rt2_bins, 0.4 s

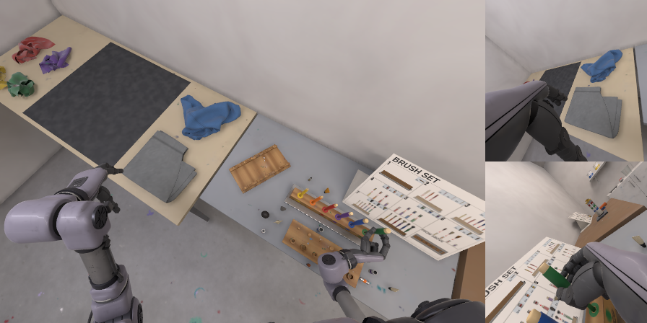R 130 -501 918, 70 -71 -7, -71 -70 4, 15, tips 15 32 124, 22 63 125, 5 61 125, -11 37 59, -28 40 51. L 440 311 1122, 0 0 -100, -100 0 0, 96, tips 15 12 123, 26 -105 124, 5 -106 125, -16 -106 122, -40 -102 103. Base. Head -14 68. Camera 216 -13 1685, 37 -9 -93, -23 -97 0

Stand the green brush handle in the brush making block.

0 128 128 121 128 130 128 255 128 128 128 128 128 128 128 128 128 128 128 128 128 128 128 128 128 128 128 128 128 0 128 128 128 128 128 128 128 128 128 128 128 128 128 128 128 128 128 128 128 128
